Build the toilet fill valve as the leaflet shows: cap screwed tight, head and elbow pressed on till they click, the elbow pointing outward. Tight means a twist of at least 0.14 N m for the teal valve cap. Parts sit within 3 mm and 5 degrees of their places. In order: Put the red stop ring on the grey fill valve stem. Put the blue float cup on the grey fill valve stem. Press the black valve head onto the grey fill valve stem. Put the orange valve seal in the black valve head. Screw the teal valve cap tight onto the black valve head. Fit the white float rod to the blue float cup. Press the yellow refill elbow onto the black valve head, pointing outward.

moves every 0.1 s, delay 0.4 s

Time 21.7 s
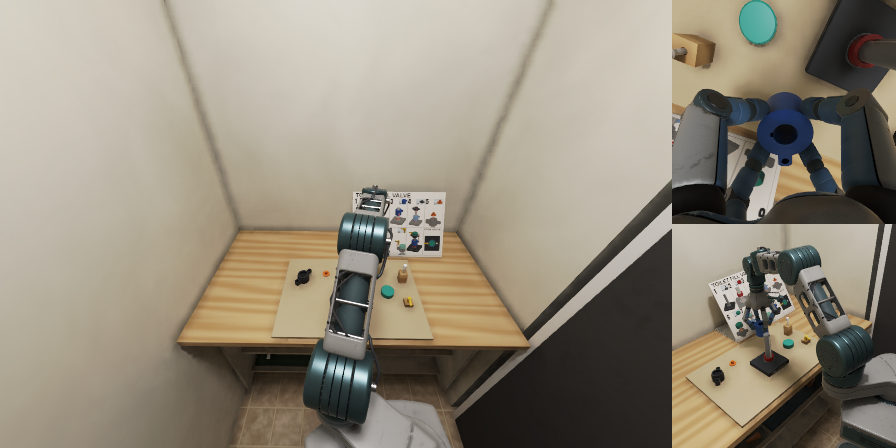C537 R532655406501600501412500547050t500466656i536500657m500535657r467500657e514574338

R489477482500550500500
R486483479500550500500
R483488476501550500500
R482493472501548500500
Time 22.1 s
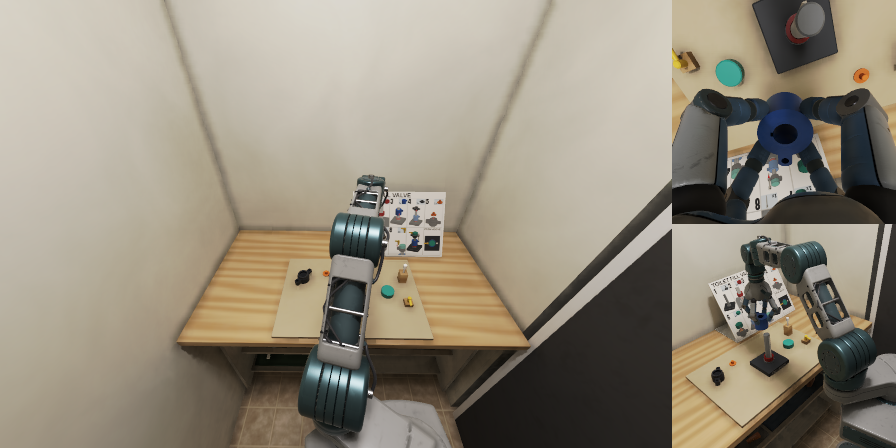C537 R528642400501600501467499594050t500466656i536500657m500535657r467500657e511570331

R481497470500544500500
R482501473500530500500
R485503478500515500500
R491502487i463501482m499462480r536501481
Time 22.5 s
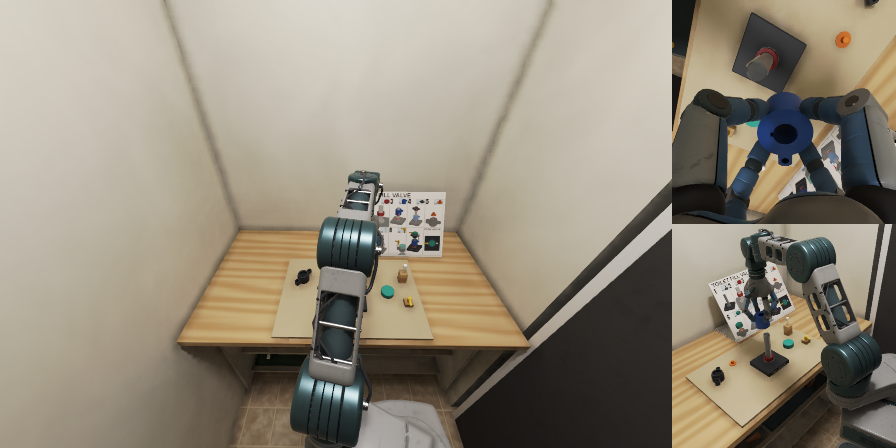C537 R522636392502600501532498595050t500466656i536500657m500535657r467500657e506565321

Ri463501482m499462480r536501481
R500500500i463501482m499462480r536501481
Ri463501482m499462480r536501481
Ri463501482m499462480r536501481
